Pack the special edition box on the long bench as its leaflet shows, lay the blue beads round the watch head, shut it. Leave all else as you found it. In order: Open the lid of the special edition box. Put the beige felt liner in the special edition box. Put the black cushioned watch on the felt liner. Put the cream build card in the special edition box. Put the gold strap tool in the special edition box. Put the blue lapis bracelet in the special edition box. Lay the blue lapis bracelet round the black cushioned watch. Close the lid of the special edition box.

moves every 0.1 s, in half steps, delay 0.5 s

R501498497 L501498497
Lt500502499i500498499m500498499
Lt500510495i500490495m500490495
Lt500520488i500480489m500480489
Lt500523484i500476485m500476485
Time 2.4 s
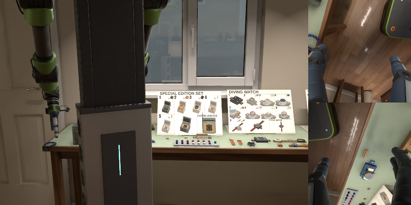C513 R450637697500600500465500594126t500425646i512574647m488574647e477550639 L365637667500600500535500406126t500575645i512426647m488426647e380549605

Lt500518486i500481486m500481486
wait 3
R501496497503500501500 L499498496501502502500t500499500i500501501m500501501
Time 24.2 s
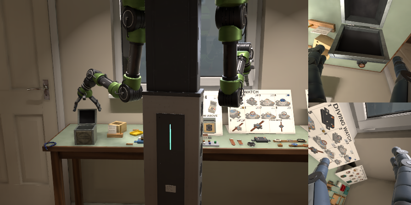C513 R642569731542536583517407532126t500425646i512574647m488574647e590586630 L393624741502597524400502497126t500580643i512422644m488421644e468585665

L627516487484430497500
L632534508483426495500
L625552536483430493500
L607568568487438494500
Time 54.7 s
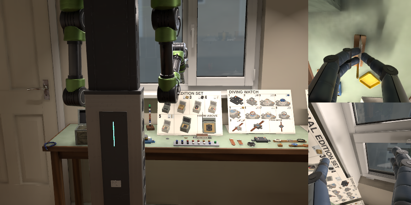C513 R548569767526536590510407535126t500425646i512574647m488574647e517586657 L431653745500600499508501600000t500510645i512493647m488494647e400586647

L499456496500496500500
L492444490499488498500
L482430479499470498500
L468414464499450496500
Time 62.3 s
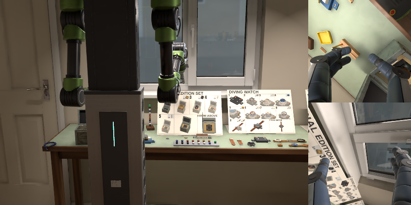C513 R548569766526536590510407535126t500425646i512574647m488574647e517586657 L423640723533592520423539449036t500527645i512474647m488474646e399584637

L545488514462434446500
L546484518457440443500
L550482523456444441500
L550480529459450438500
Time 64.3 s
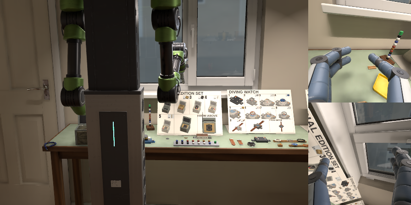C513 R548570767526536590510407535126t500425646i512574647m488574647e517586657 L442635759521518596598499479036t500527645i512474647m488474646e400583635

B499500500
B491498500
B476494500
B461490499
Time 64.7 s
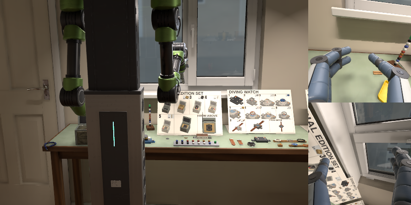C513 R548569767526536590510407535126t500425646i512574647m488574647e517586657 L441635761512515598599500487036t500527645i512474647m488474646e399584636

B453489499
B453489499
B460490499
B474493499
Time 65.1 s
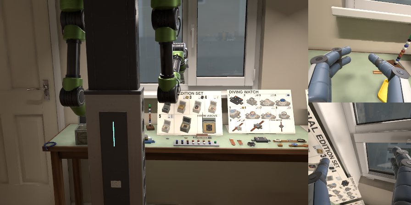C513 R548570765526537589510407535126t500425646i512574647m488574647e517586656 L441636760512515598599500487036t500527645i512474647m488474646e399584635

hold
hold
hold
hold
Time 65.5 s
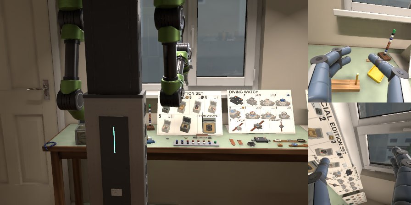C513 R552569742526535590510406534126t500425646i512574647m488574647e520586636 L445634737513514598599500487036t500527645i512474647m488474646e402583615

hold
hold
hold
hold
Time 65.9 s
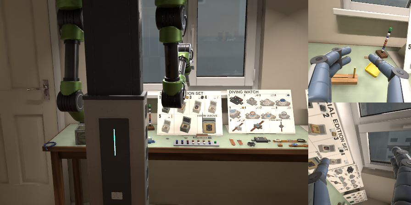C513 R553570740526536590510407535126t500425646i512574647m488574647e521586631 L446635735513515598599500487036t500527645i512474647m488474646e403584610

hold
hold
hold
hold
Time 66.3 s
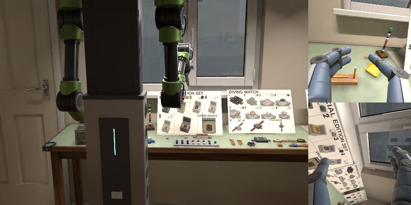C513 R553569739526536590510407534126t500425646i512574647m488574647e521586630 L445635734513514598599500487036t500527645i512474647m488474646e403584609

L497512497
L495528498
L492542501
L491546499502500499500
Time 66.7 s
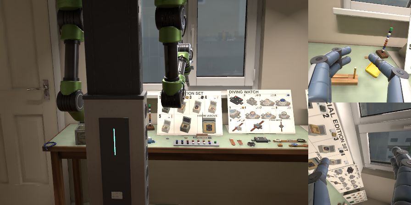C513 R553570740526536590510407535126t500425646i512574647m488574647e521586630 L445635735513515598599500487036t500527645i512474647m488474646e403584610

L493540498
L495530498
hold
hold
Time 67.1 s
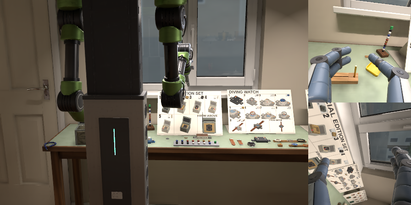C513 R553569739526536590510407535126t500425646i512574647m488574647e521586630 L445638735513514598599500487036t500527645i512474647m488474646e404584611

L499502496
hold
L499500498
hold
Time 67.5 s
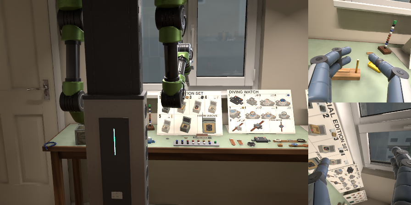C513 R553569740526536590510407535126t500425646i512574647m488574647e521586630 L444644735513513598599500487036t500527645i512474647m488474646e405585615

L501506502t500496500i500505500m500504500
L501518508499500503500
L502532516499500504500t500496500i500505500m500504500
L500542523498502507500t500496500i500505500m500504500
L500544525t500496500m500504500
L500540523498500505500t500500501i500501500m500499500
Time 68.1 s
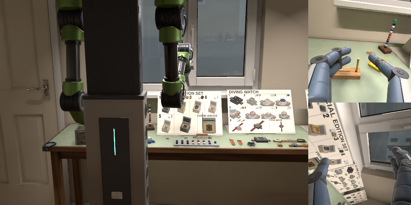C513 R553569740526536590510407535126t500425646i512574647m488574647e521586630 L444645735513514598599500487036t500527645i512474647m488474646e405585615

L501532521t500498500i500502500m500501500
L502526516t500498500i500501500m500502500
L502516512t500497499m500502500
Li500502500
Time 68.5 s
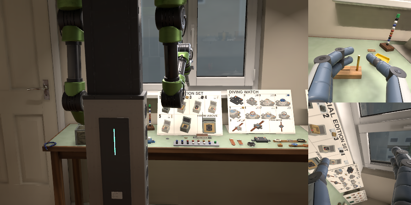C513 R553569740526536590510407535126t500425646i512574647m488574647e521586630 L444650738513514598599502486025t500522645i512481647m488479646e406586620

Li500501500
L500500500t500499500i500501500m500501500
Lt500497500i500505500m500504500
hold
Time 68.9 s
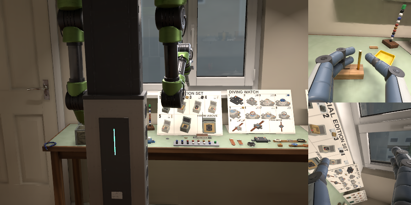C513 R553569740526536590510407535126t500425646i512574647m488574647e521586630 L444656741513515598599504487021t500520645i512482647m488481646e408586628

Lt500496500i500505500m500504500
Lt500497501i500505500m500504500
Lt500497501i500505500m500504500
Lt500496500i500505500m500504500
Lt500495500i500505500m500504500
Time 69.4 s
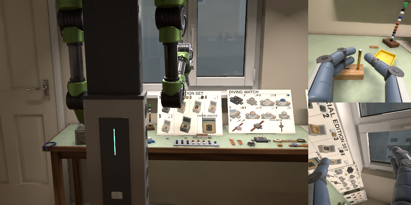C513 R553569740526536590510407535126t500425646i512574647m488574647e521586630 L444657742513516598599504487017t500518645i512484647m488483646e408586630

Lt500495500i500504500m500504500
Lt500501500i500501499m500504500
Lt500497498i500503498m500501499
hold
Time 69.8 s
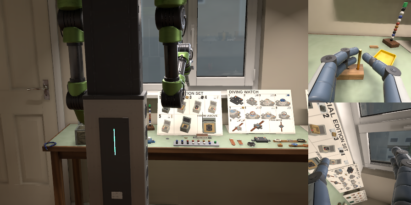C513 R553569740526536590510407535126t500425646i512574647m488574647e521586630 L445657742513516598599504487007t500514646i512490647m488487646e408586630

Li500503499
Lt500497499
hold
L499496498
